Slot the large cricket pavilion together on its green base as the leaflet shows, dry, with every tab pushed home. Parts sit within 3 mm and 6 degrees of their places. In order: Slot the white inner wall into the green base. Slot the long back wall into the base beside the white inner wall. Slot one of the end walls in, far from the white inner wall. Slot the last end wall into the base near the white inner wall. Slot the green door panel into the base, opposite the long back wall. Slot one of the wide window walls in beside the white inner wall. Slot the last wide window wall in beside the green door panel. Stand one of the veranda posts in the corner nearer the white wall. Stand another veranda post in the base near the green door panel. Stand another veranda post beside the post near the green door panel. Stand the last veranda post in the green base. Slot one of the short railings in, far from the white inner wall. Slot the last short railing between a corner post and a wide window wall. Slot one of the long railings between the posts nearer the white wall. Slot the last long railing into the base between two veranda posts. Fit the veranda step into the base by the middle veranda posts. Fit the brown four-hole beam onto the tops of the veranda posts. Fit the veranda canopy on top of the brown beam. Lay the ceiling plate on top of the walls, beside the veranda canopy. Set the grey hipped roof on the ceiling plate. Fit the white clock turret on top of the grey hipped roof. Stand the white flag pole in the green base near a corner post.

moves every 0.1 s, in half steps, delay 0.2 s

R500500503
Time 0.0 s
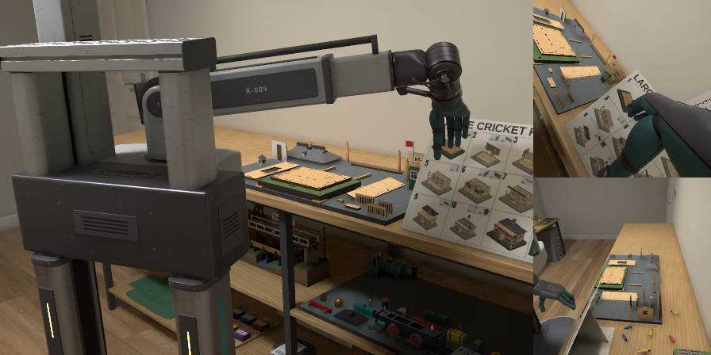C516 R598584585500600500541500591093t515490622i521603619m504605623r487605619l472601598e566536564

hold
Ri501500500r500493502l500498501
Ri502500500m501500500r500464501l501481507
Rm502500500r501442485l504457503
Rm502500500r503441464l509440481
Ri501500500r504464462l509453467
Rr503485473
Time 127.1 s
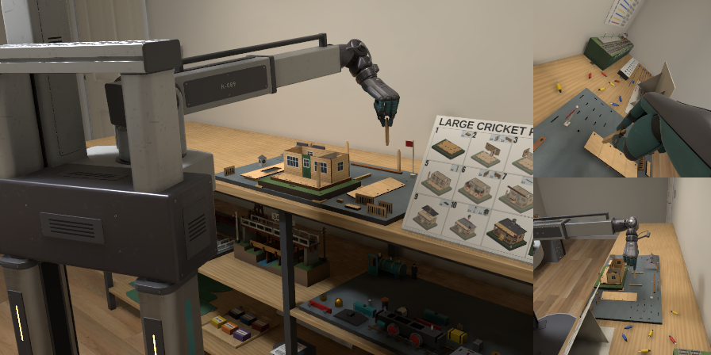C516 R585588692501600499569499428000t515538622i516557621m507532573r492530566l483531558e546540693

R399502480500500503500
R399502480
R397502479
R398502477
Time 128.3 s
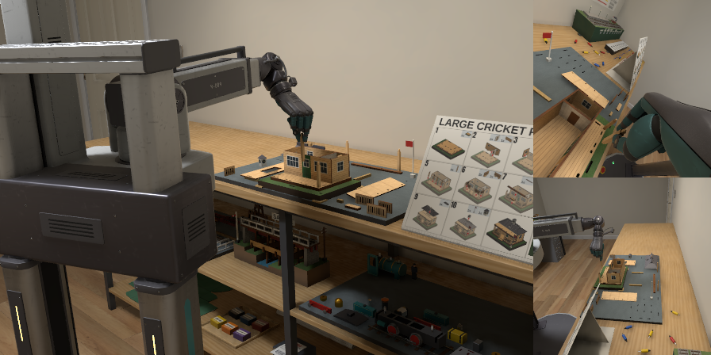C516 R522596678500600500569500428000t515538622i516557621m507532574r492529567l483531559e488545675

R502542501
R502526501
hold
R502502501
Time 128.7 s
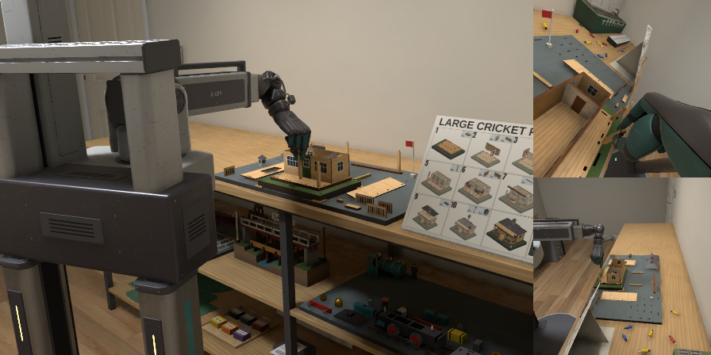C516 R521608678500600500569500427000t515538622i516557621m507532574r492529567l483531559e486555674

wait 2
R502500501500502500500
R504502505498508499500
R504504508498510499500
R504504505
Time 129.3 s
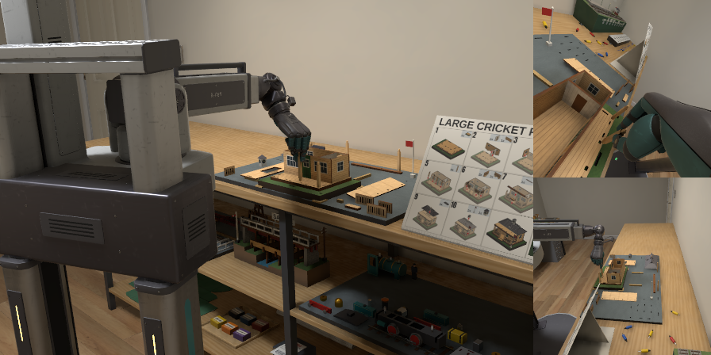C516 R521609678500600500568501427000t515538622i516557621m507532574r492529567l483531559e486556674

R503504502
R502504501
R502506501
R502508501
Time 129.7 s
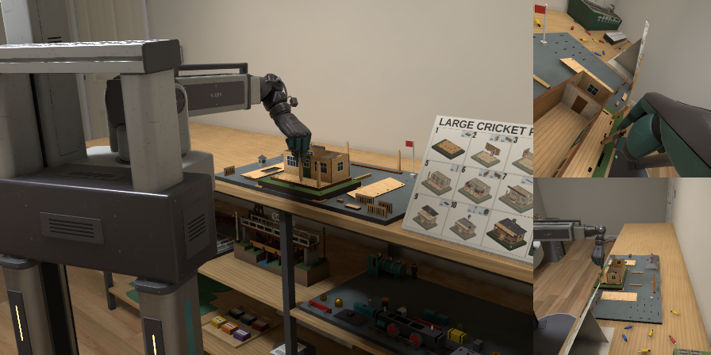C516 R522609679500600500565500424000t515538622i516557621m507532574r492529567l483531559e488557677

R502510501
R500510500
R500508500
R502508501
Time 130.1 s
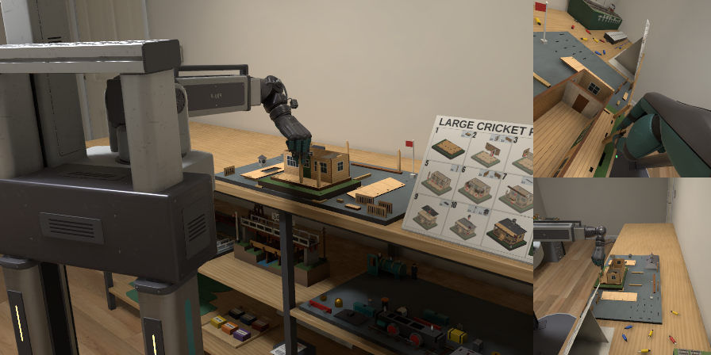C516 R522611679500600500565500424000t515538622i516557621m507532574r492529567l483531559e488558677

R502508501
R502504501
hold
hold
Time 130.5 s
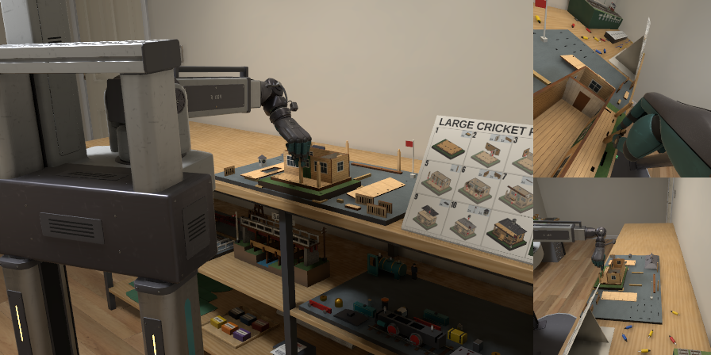C516 R522613679500600500565500424000t515538622i516557621m507532574r492529567l483531559e487560677

Rt501505498i500497499r500500499
Rt500502500i500499500l500500501
Rt500499500i500501500r500500499l500500499
Rr500500499l500500499
Ri500501500r499500500l501500500
Rt500499500i500501500r500500501l500500501
Rt500497500i499503501r500500501
Rt500494500i499506501m500501504r500500503l500500503
Ri499505501m500502508r500500505l500500505
Rm499503509r500500505l500500504
Rm499502507r500500505l500500506
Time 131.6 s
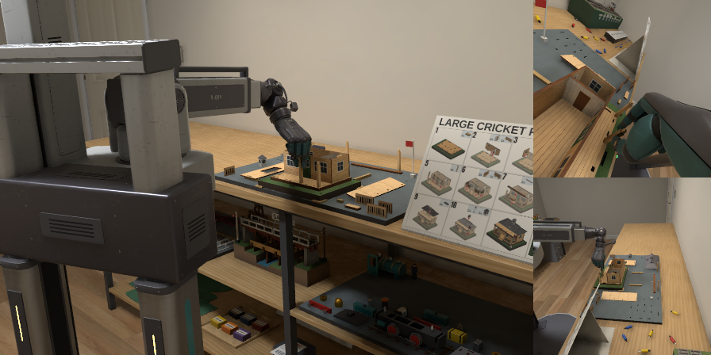C516 R522613679500600500565500424000t515534622i516562622m507533575r492529568l482531559e487560677

Rm500502505r499502505l500502507
R502498501m500501503r499502504l500502506
R502488501l500501502
R502472501r500500501l500500502
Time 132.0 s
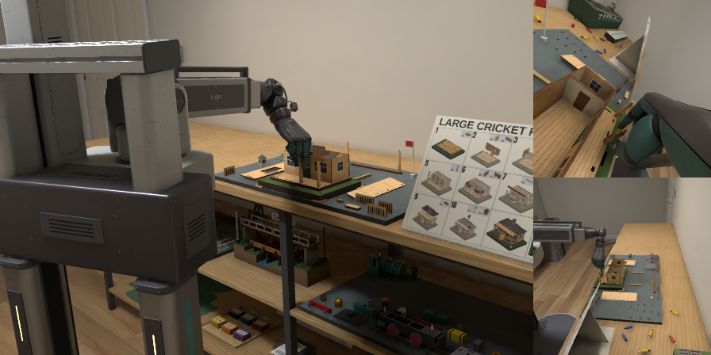C516 R522613679500600500565500424004t515531622i515565623m506535585r492530575l482531567e487560677

R503444502l500500502
R510426507498496499500
R530434516498482499500
R551454528500470500500
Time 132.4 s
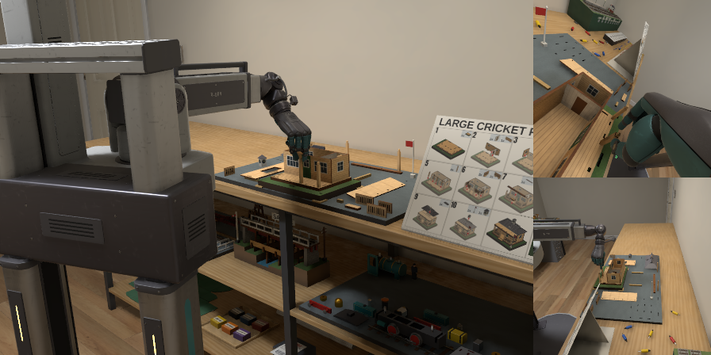C516 R522606679500600500565500424004t515531622i515565623m506536586r491531578l482532570e488554677

R561482535500466500500
R564504538500464500500
R565512536500464500500
R563514535501464498500
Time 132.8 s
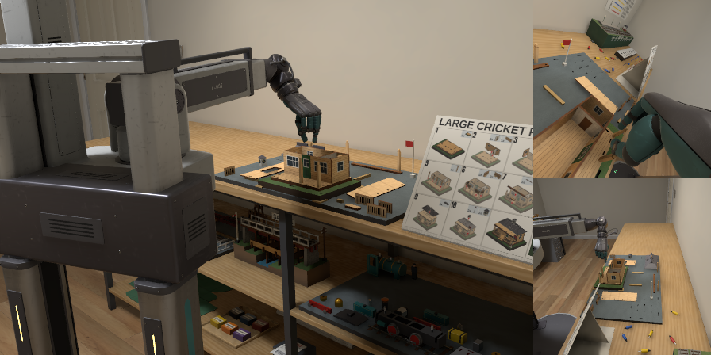C516 R531596684500600499578499437004t515531622i515565623m506536586r491531579l482532570e493546678

R565514536501462498500
R564514538501462498500
R562516537501464498500
R562516537501464498500
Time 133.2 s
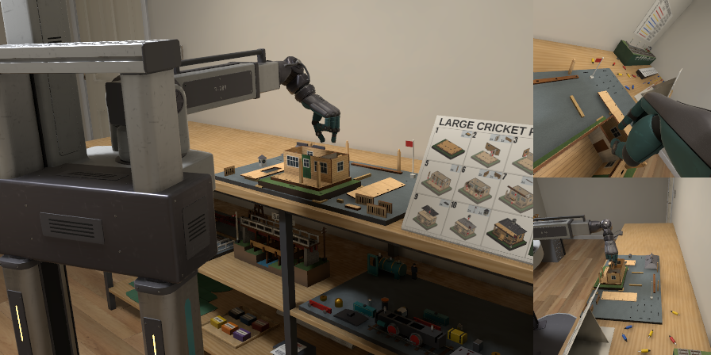C516 R545598692500600499592500461004t515531622i515565623m506536586r491531579l482532570e503548680

R565514536501462498500
R565514536503462500500
R563514535503464500500
R562514537501464498500
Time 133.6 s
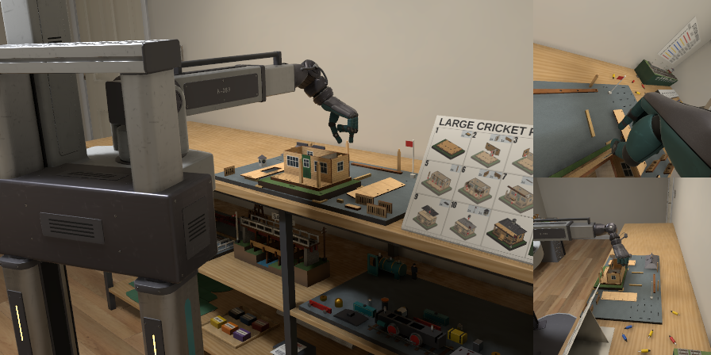C516 R559601700500600499599500489004t515531622i515565623m506536586r491531579l482532570e514550681

R562516537501464498500
R563516535503464500500
R565514536502462501500
R563514535500462500500
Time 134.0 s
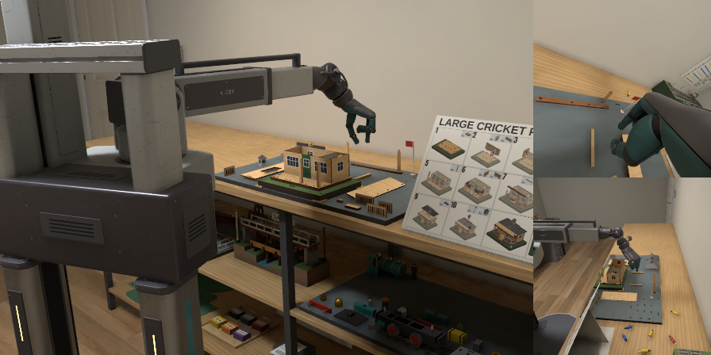C516 R573604708500600499599500516004t515531622i515565623m506536586r491531579l482532570e528553682

R562516537501462498500
R562514537503464500500
R561514535503466500500
R560514533501466498500i500499500
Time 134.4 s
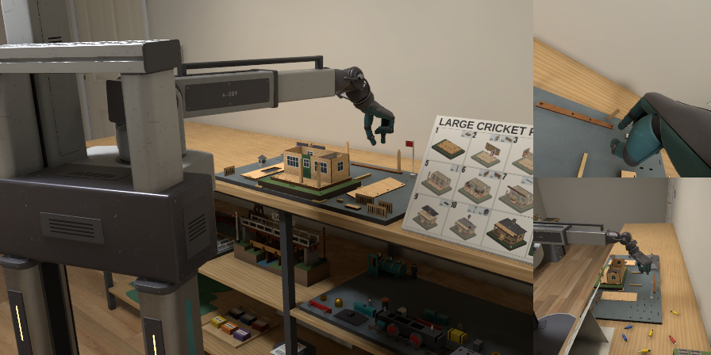C516 R587607715500600498590501543004t515531622i515565623m506536586r491531579l482532570e544555684

R549514527501472498500
R538514522502478501500
R521516515502486501500
R510518507
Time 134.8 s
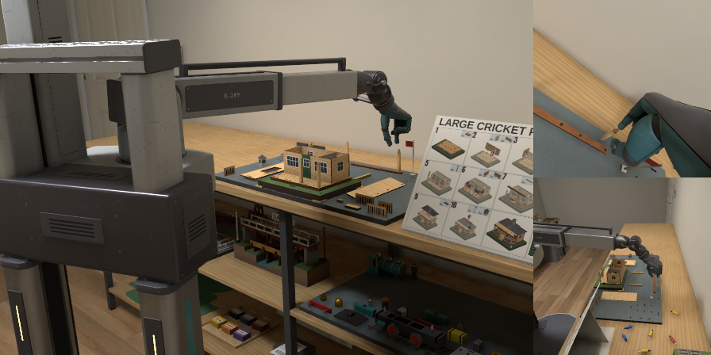C516 R599610722501600499577500564004t515531622i515564623m506536586r491531579l482532570e560558687

R502512501
hold
hold
hold
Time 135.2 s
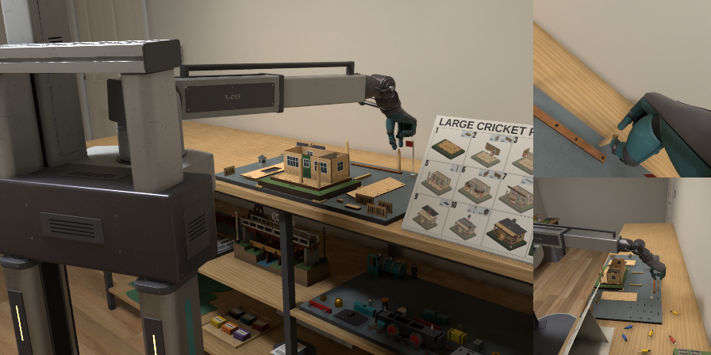C516 R602613724500600499573500569004t515531622i515564622m506536586r491531579l482532570e564561687

R503508500
R503518500t500501500i500498500
R503524500r500500499
R501526498t501506499i501493499m500500499r500500498l501500499
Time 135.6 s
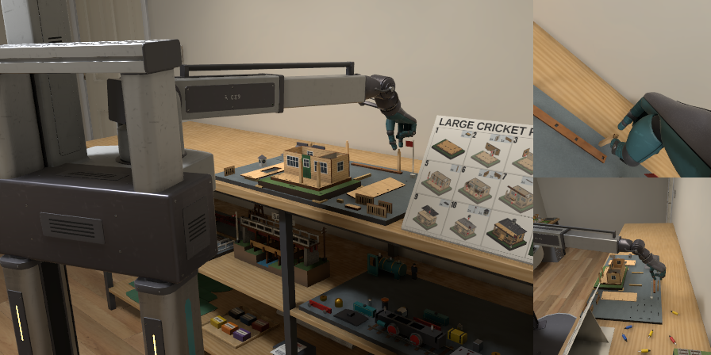C516 R602614724500600500573500568004t515531622i515564622m506536586r491531579l482532570e564561687

R500522500t500502500i500499500m500500501r500500499l500501501
R500516500t500503499i500497499m500500501l500501500
Rt500499501i500502501l500500501
Rl500500501
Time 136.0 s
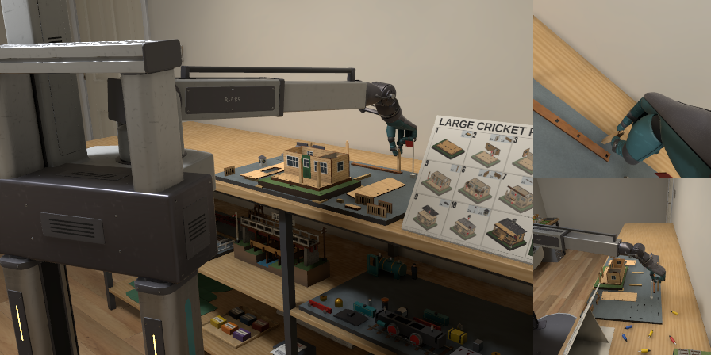C516 R602619723500600499573500569000t516535621i516559622m506536586r491531578l482532570e564566687

Rt500499501i499507501
Rt500504500i500502500
Ri500497500
Ri500498500
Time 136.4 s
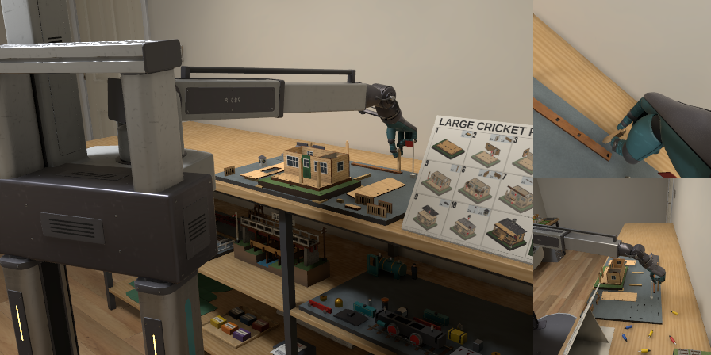C516 R603620723500600500573500568001t515534622i516562622m506536587r491531578l482532570e564567687

Ri500497500
hold
Rt499501500
Rt500507498i501494499m500500498r500500498l501500499
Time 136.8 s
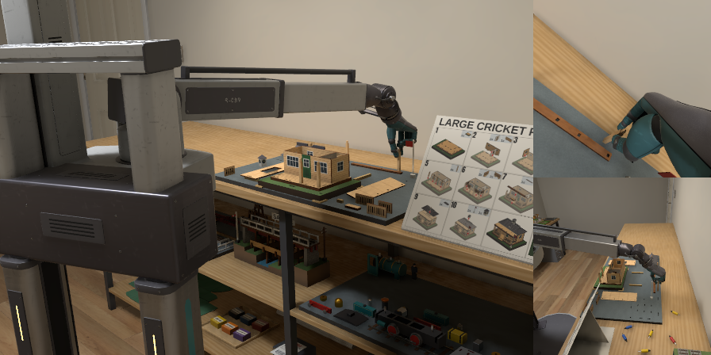C516 R603620723500600500573500568000t516538622i516561622m506536587r491531578l482532570e564567687

Rt500502500i501497500m500501500r500500499l501500500
Ri500499500
Rt501506498i501495499m500499499r500499499l501500500
Rt501511495i501490497m500498496r500499496l501499497
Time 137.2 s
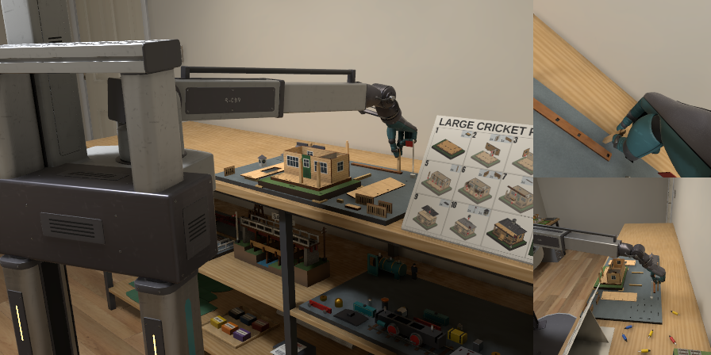C516 R603620723500600500573500568000t515538622i517559622m506536586r491531577l482532570e564567687

Rt501512495i501489497l502499496
Rt501512495i502488496m500498496r500499496l502499496
Rm500498496r500499496l502500496
Rm501498496r500499496l501499496
Rm501499496r500499496l501499496
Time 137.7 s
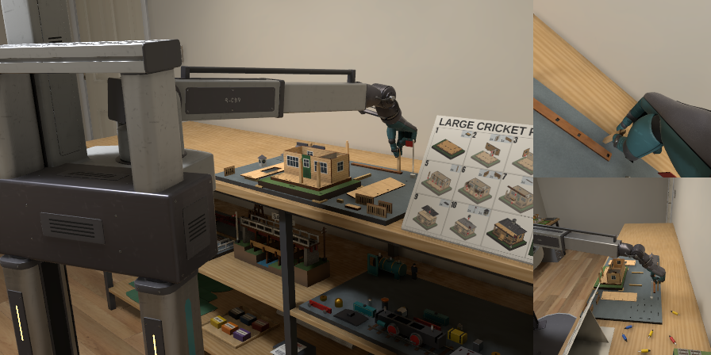C516 R603620723500600500573500568000t515539622i517557621m506535583r492530574l483531565e564567687

Rt501511496i501490497m500499496r500499496l500500497
R502492501t501510496i501491497m500499496r500499496
R502484501t501509497i501492498m500499496r500499496l500500498
R499470502m500499496r500500496l500501498
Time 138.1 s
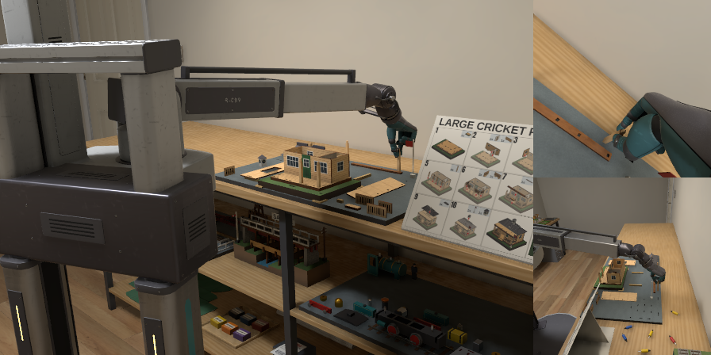C516 R603620723500600499573500568000t515539622i516558621m507534579r492529569l483530560e564567687

R499454502t501508497i501493498m500499496
R497432500m500499496
R494412498500502500500t501508497r500501498l501500501
R475412490500512500500i501494498m500500499l501500502
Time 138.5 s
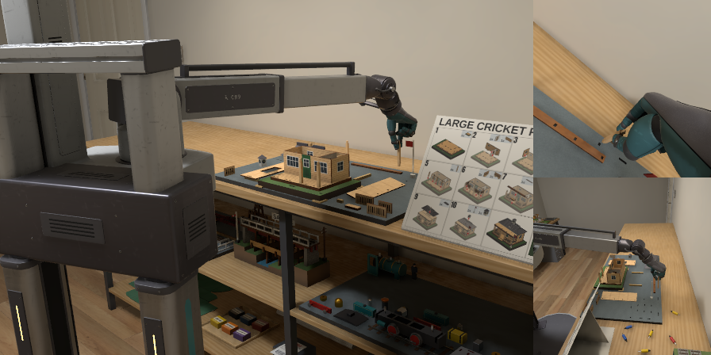C516 R602612724500600500573500568000t515539622i516557621m507533574r492529566l483531557e564561687

R452426481500524500500
R436454477500530500500
R428480474500534500500m500500501
R427492471499536502500t501507498r500500499
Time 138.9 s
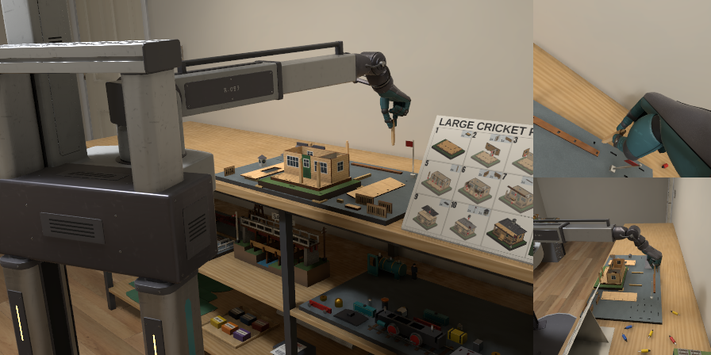C516 R595594721501600500581499559000t515539622i516558621m507532573r492529566l483531558e557545686

R427496471499538502500
R429496472499538502500
R428496474499536502500
R426496473499536502500
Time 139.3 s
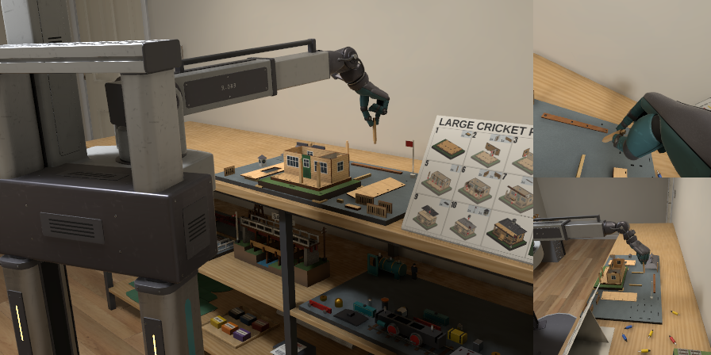C516 R579592714500600500594499534000t515539622i516558621m507532573r492529566l483531558e538543684

R427496471499536502500
R427496471499538502500
R426496473499538502500
R429496472497536500500
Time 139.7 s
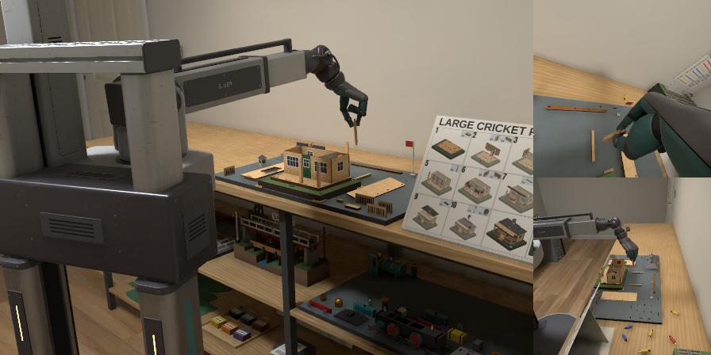C516 R563590707500600501600500507000t515539622i516558621m507532573r492529566l483531558e521542683

R427496471497536500500
R426496473499536502500
R428498474499536502500
R429498472498538503500
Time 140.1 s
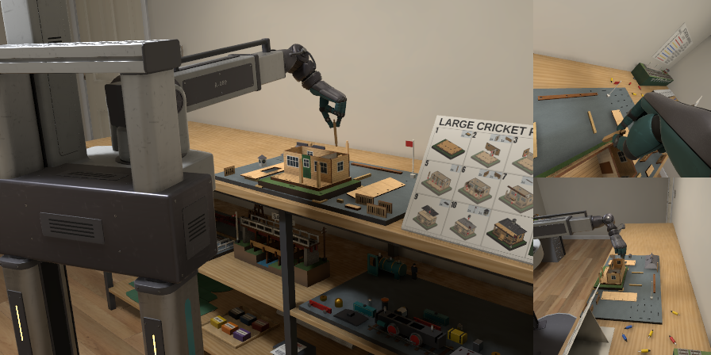C516 R547589701501600501598499479000t515539622i516558621m507532573r492529566l483531558e505541683

R429496472498538503500
R427496471499536502500
R427498471499536502500
R427506471499538502500
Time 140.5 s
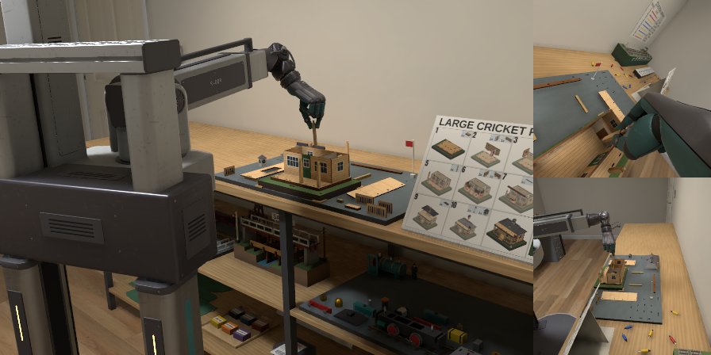C516 R531588695501600501588500453000t515539622i516558621m507532573r492529566l483531558e493539683

R432518474498536503500
R448550480498526503500
R468578487499518502500
R485578494
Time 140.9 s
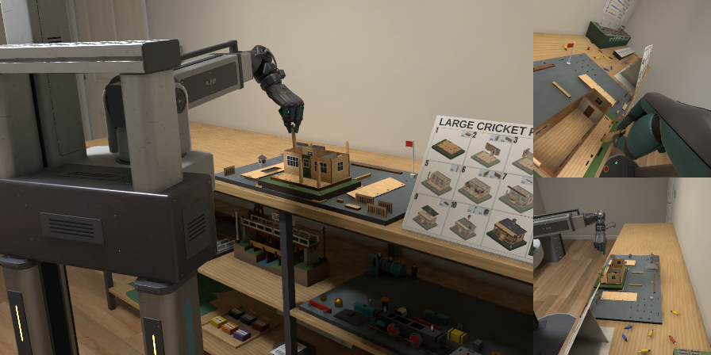C516 R516590688501600501573500432000t515539622i516558621m507532573r492529566l483531558e482540682

R497564500
R502544501
R502526501500500503500
R502512501
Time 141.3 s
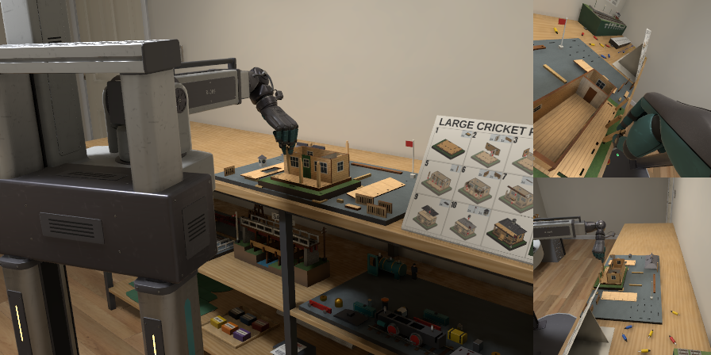C516 R513606687501600501569500428000t515539622i516558621m507532573r492529566l483531558e479553682

R502504501
hold
hold
Rt501508497i501495499r499500499l500500502
R505500503504506505500
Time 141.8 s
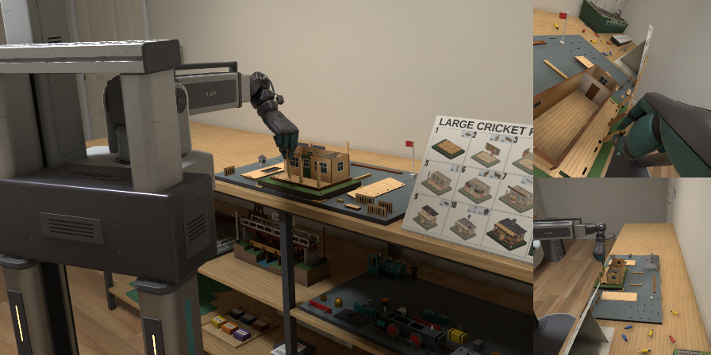C516 R513608687500600501569501428000t515539622i516558621m507532573r492529566l483531558e480556682

R508502506506510509500
R508504503503508507500
R504506501
hold
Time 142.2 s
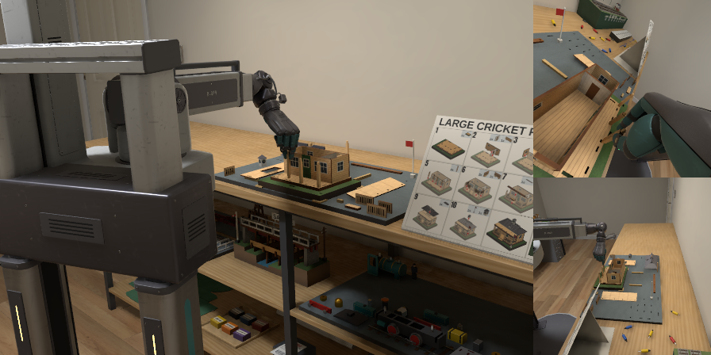C516 R513609688497600503566505425000t515540622i517559622m507532573r492529567l483531559e482555682

R502504501
R502506501
R500510500
R500510500
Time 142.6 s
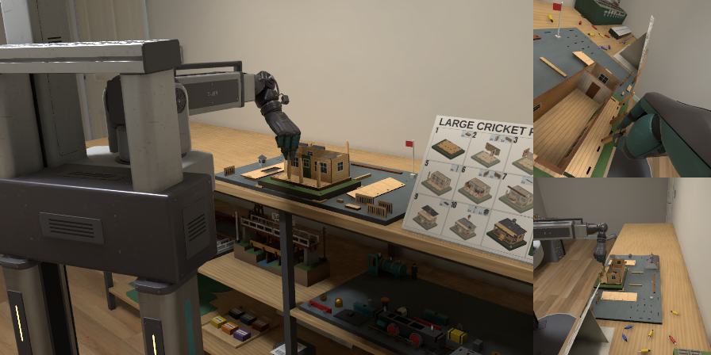C516 R514610688496600503565505424000t515540622i517559622m507532573r492529567l483531559e483556683

R502510501t501506498i501493498
R502510501
R502510501
hold
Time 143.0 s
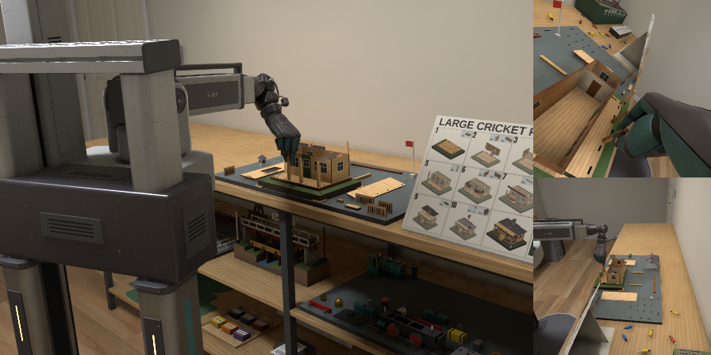C516 R513611688496600503565505424000t515540622i517559622m507532573r492529567l483531559e483557683

hold
R502502501
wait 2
R502498501
R501496498
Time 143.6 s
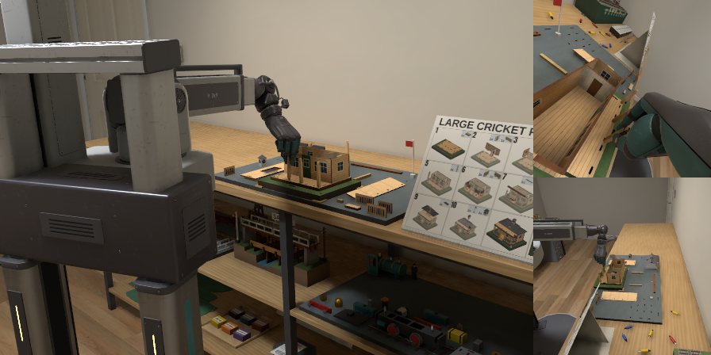C516 R513613688496600503565505424000t515540622i517558621m507532573r492529567l483531559e483558683

R501494498
R502494501
hold
hold
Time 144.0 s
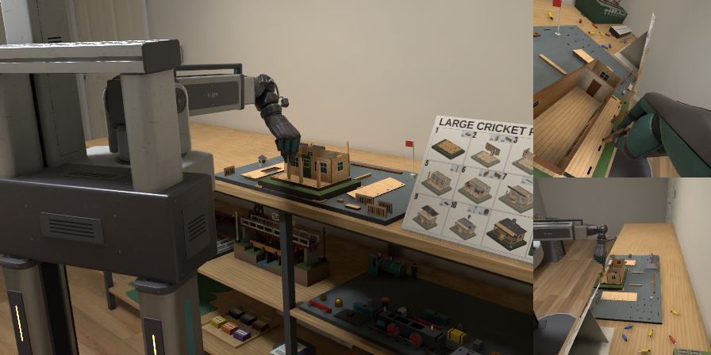C516 R513611687496600503565505424000t515540622i517558621m507532573r492529567l483531559e483558682

hold
R502500501497500498500
R502502504492500494500
R501504506492500494500
hold
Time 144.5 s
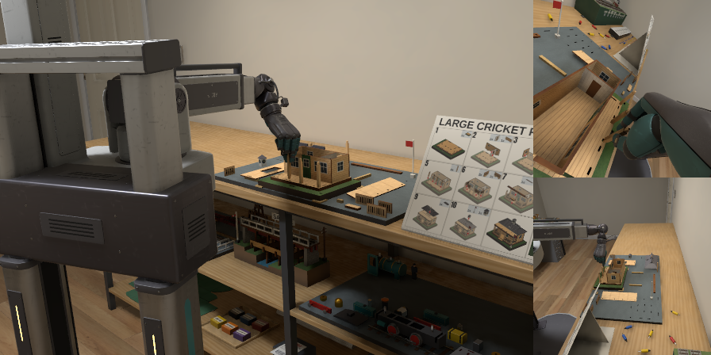C516 R513611688497600502565503424000t515540622i517558621m507532573r492529567l483531559e483558683

R502502501497498500500
R502502501
R502504501500500500500
R502508501
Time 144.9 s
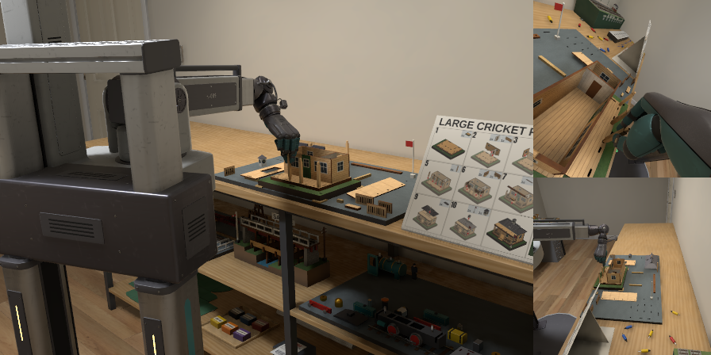C516 R514612688499600498566499425000t515540622i517558621m507532573r492529567l483531559e482559685

R502508501
R502508501
R502510501
R502510501t502507497
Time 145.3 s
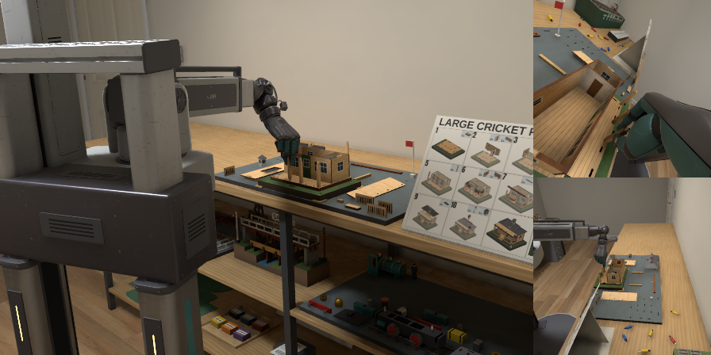C516 R514613688499600498565499424000t515540622i517558621m507532573r492529567l483531559e482560685

R500508500
hold
R502502501
hold
